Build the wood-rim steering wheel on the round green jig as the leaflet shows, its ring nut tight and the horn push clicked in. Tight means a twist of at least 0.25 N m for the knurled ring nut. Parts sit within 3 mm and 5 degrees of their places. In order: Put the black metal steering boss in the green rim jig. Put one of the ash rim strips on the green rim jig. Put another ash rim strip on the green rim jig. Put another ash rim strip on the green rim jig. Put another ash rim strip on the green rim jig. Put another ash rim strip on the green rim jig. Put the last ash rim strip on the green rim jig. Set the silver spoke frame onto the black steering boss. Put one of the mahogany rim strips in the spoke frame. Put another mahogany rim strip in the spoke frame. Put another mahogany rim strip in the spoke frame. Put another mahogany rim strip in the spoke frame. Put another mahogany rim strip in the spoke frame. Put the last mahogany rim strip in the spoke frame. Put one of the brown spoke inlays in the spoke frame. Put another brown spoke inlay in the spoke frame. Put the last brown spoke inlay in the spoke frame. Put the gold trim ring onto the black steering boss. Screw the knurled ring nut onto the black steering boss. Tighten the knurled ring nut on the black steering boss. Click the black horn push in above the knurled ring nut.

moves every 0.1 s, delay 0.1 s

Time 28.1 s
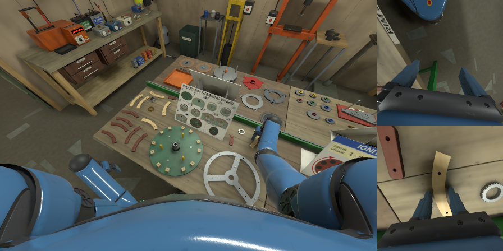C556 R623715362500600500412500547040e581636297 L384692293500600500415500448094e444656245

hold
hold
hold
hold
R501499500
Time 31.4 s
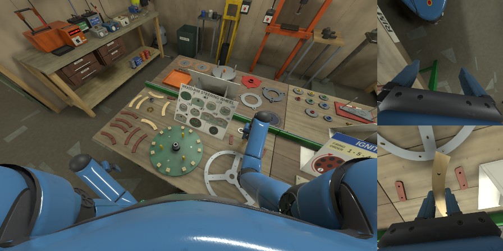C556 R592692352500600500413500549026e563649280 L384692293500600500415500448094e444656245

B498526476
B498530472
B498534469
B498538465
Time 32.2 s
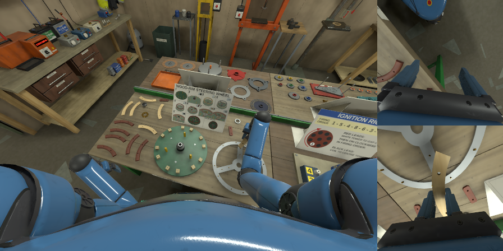C556 R592692352500600500413500549026e564650281 L384692293500600500415500448094e446656245

B499553451
B498555449
B498556448
B498557447
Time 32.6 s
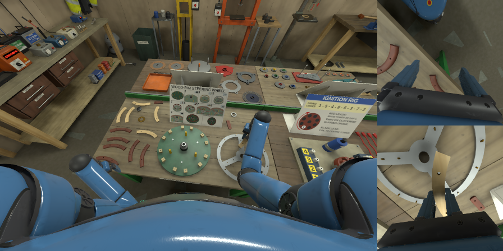C556 R592692352500600500413500549026e562650280 L384692293500600500415500448094e444656245

B498558446
B498559445
B498559446
B498558447
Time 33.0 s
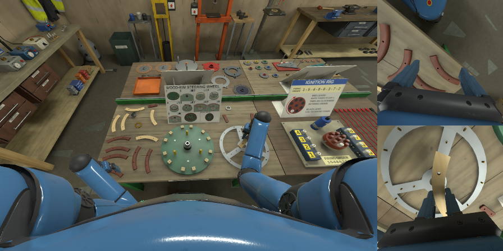C556 R592692352500600500413500549026e562650280 L384692293500600500415500448094e444656246

B498557447
B498556448
B498554449
B499552451
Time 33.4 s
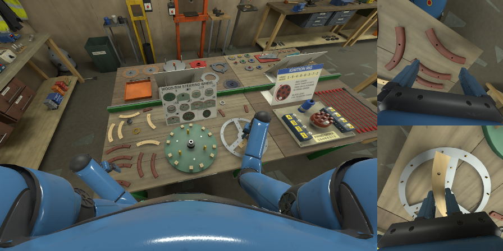C556 R592692352501600500413500549026e564650281 L385692293500600500415500448094e447656245

B498550454
B498548456
B498545458
B498541462
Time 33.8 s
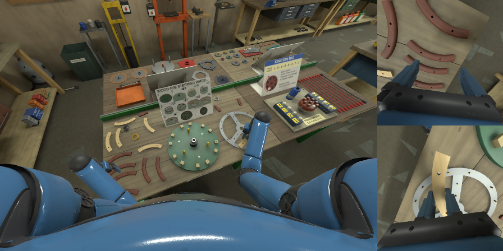C556 R592692352501600500413500549026e563650280 L385692293500600500415500448094e444656245

B498537466
B498533469
B498529472
B499525477
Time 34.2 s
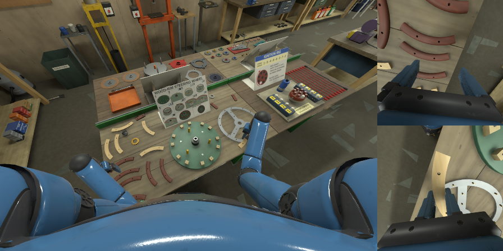C556 R592692352501600500413500549026e563650280 L385692293501600500415500448094e444656245

B499520481
B499516486
B499511490
B499506494
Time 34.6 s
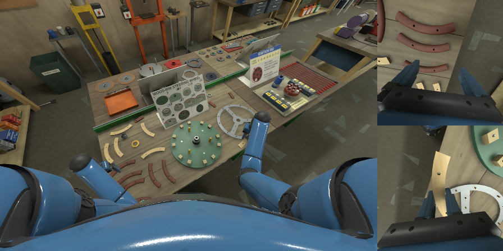C556 R592692352501600500413500549026e563650280 L385692293501600500415500448094e445656245

hold
hold
hold
hold
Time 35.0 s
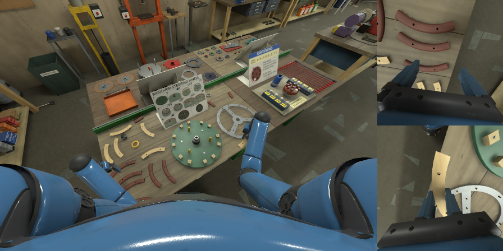C556 R592692352500600500413500549026e562650280 L384692293500600500415500448094e443656245

hold
R488498496
R477498492
R468500489
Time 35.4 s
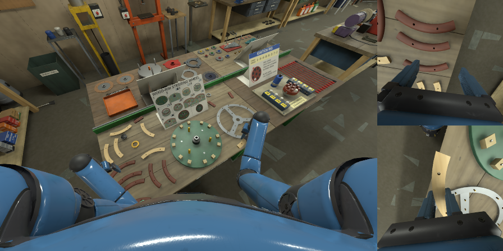C556 R585692350501600500413500549026e560651277 L384692293500600500415500448094e444656245

R461501486
R456501484
R452501484
R449501484
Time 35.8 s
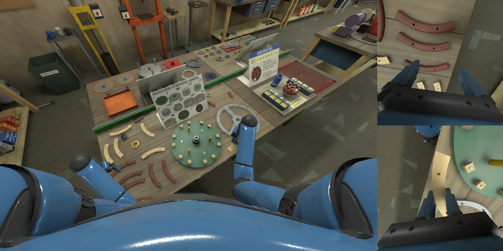C556 R565692343501600500413501549026e553654268 L384692293500600500415500448094e444656245

R450501484
R455505485
R462511488
R477517493
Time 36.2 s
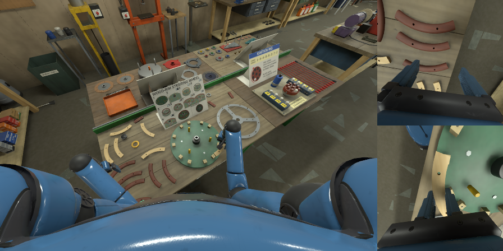C556 R548695338501600500413501549026e549655260 L384692293500600500415500448094e444656245

R491519497
R498512499
hold
R500500500
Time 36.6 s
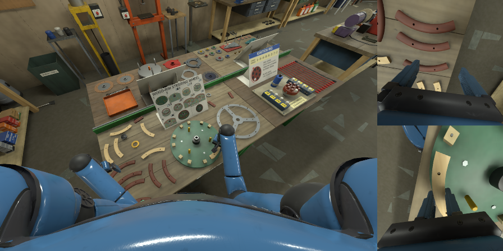C556 R545700337500600500413500549026e549655258 L384692293500600500415500448094e444656245

hold
hold
R500502500
R500505501
R499506500
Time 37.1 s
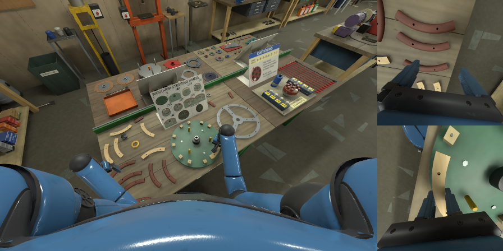C556 R545701337500600500413500549026e549655258 L384692293500600500415500448094e444656245

R499505500
R500506500
R500506500
R499505500
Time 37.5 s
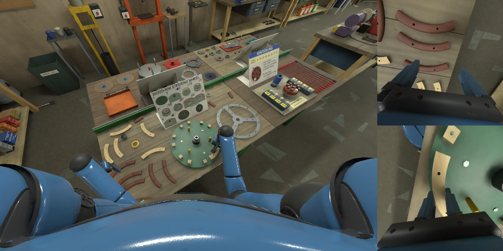C556 R545704337501600500413500549026e549655258 L384692293500600500415500448094e444656245

R499504500
hold
R499500500
hold
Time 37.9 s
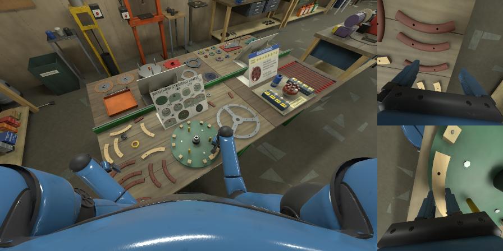C556 R545704337500600500413500549026e549655258 L384692293500600500415500448094e444656246

hold
hold
R499500501500500500514
hold
hold
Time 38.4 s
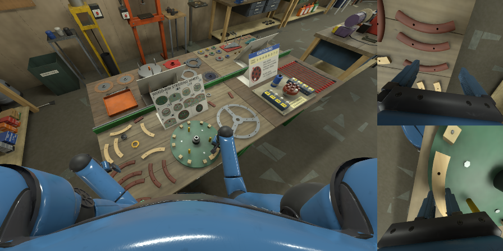C556 R545704337501600500413501549026e549655258 L384692293500600500415500448094e444656245

hold
hold
hold
R500498499 L499499501500500500460
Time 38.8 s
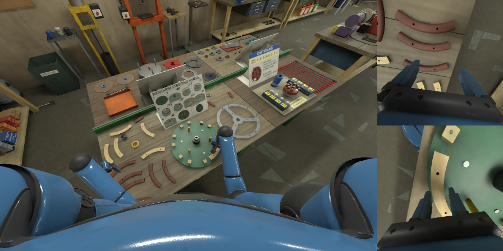C556 R545704337501600500413501549040e549655258 L384692293500600500415500448094e444656245

R500490499 L494499507500500500460
R501481498 L488499515500500500460
R508475494500502500500 L481499523
R517474487500504500500 L476500528
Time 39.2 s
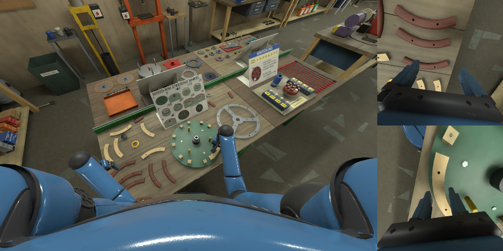C556 R546697336501600500413500550040e549655258 L379692300500600500415500448083e437656251

R528481480500505500500 L473499531500500500460
R536490475500506500500 L471497533500500500472
R540497472500507500500 L470498536
R542499472499507500500 L469501537
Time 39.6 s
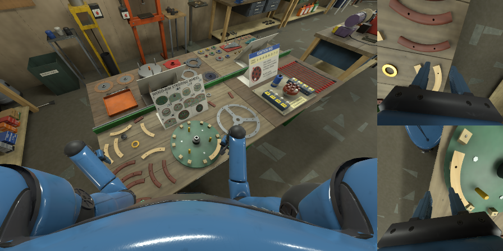C556 R561691325500600501418499558040e550656249 L366691315501600499415500448040e423652264

R542500472499507500500 L469505536
R541500472500507499500 L472510534
R541501472500507499500 L479517527
R541501472499507499500 L486522519
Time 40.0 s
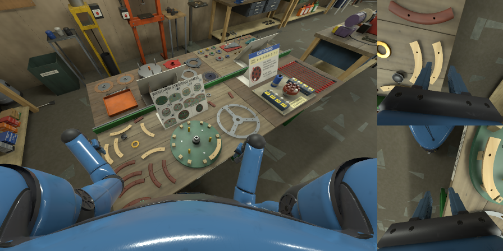C556 R579691313500600501425499566040e547656243 L354696329501600499415500448040e412646275

R542501474499506499500 L493522510
R543501476500506499500 L499518503
R539501479500506499500 L501510500
R533501481499505499500
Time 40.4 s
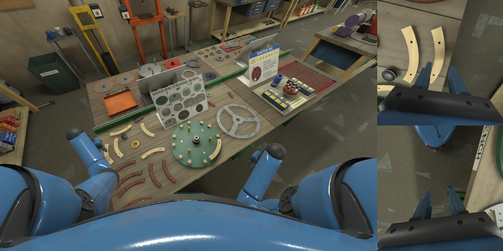C556 R597692302500600501432499573040e546656245 L352704332501600499415500448040e410644277

R525501485499504499500
R517500489500503499500
R509499494
hold
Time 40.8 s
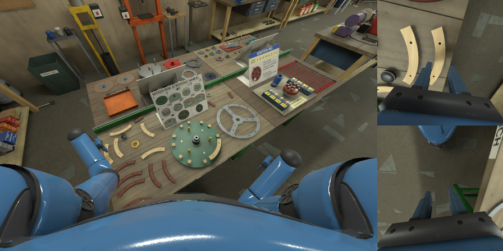C556 R605692297500600501435500576040e547656246 L352704332501600500415500448040e410644277

hold
L500500500
hold
hold
hold
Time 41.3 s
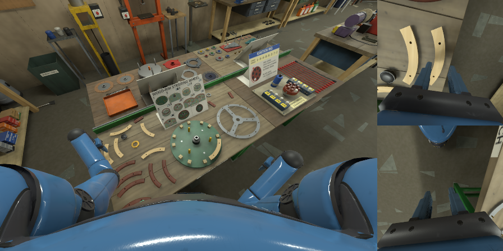C556 R605692297501600501435500576040e547656246 L352704332501600500415500448040e410644277

R501500500
hold
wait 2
L502510500
L503519501500501500500
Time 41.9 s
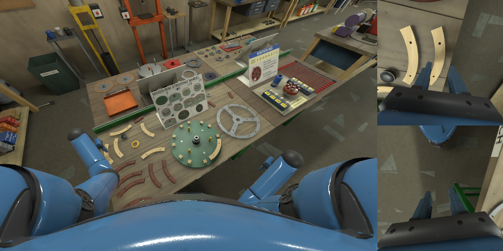C556 R605692297501600501435500576040e547656246 L353706332501600499415500448040e410645277

L502521501
L500519500
L500514499
L500507499
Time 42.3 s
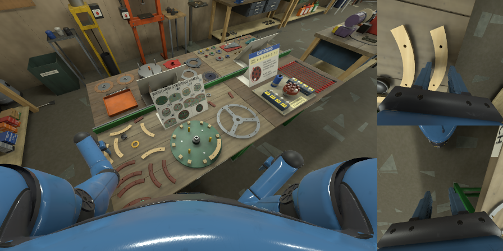C556 R605692297501600501435500576040e547656246 L353715332501600499414500449040e410644277

L500502500
hold
hold
L500500500500500500460
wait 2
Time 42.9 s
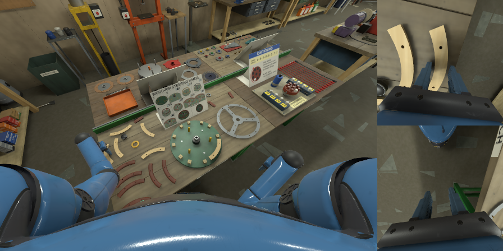C556 R605692297501600501435500576040e547656246 L353715332501600499414500449040e410644278

hold
hold
hold
L500498500
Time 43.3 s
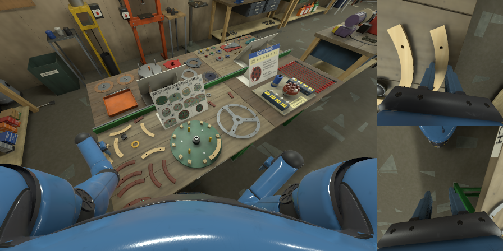C556 R605692297501600501435500576040e547656246 L353715332501600499414500449026e410644278

L500492499
L500484499
L501475499
L501470500
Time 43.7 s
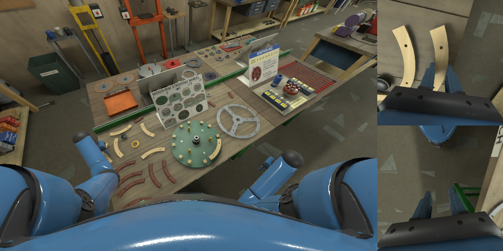C556 R605692297501600501435500576040e547656246 L353708332500600500414500449026e411645277

L501480500500500500500
L500493500
hold
hold
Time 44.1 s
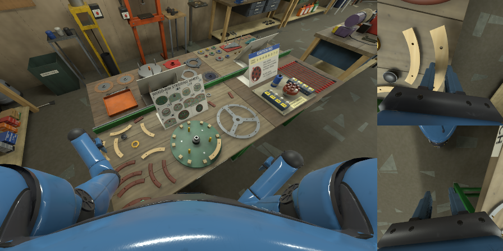C556 R605692297501600501435500576040e547656246 L353703332500600500414500449026e411645277

L503491501
L508480501
L520476500
L532478499
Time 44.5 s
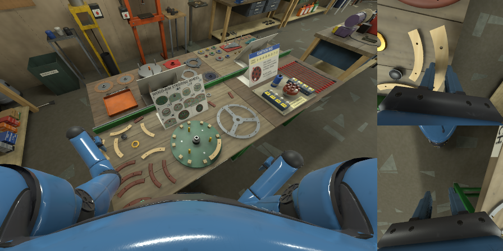C556 R605692297501600501435500576040e547656246 L360695332500600500414500449026e414646276

L541486501
L547494503
L550498502
L552499501
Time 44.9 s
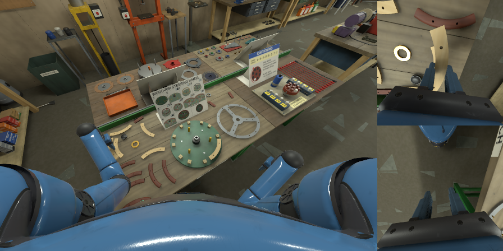C556 R605692297501600501435500576040e547656246 L378692333500600500414500449026e424651271

L552499501
L550499501
L552500502
L554500503
